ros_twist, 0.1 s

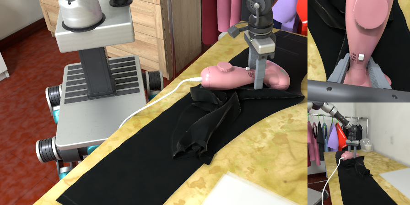R 335 528 46, -1 0 -100, -100 -1 1, 47. Camera 1242 161 762, -77 3 -63, 12 99 -10

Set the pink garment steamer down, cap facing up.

twist: {linear: {x: 0.000, y: 0.000, z: 0.000}, angular: {x: 0.00, y: 0.00, z: 0.00}}
gripper: {position: 0.037}
